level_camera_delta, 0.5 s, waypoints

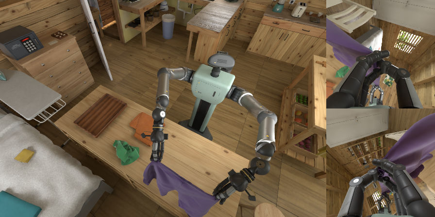R -20 791 268, -5 43 -90, 24 88 41, 0, tips 0 -4 143, 23 -9 142, 0 11 151, -23 -7 142. L 268 790 96, -77 43 -47, -24 -88 -41, 0, tips 0 -1 141, 23 10 141, 0 -15 151, -23 11 141. Base. Camera 1312, 2 80 60, 100 -2 0

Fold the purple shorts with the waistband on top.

R527564545504500497500t500516490i500500500m500477490r500498499 L527565543504500497500t500488492i500500500m500525488r500501499 B500500500
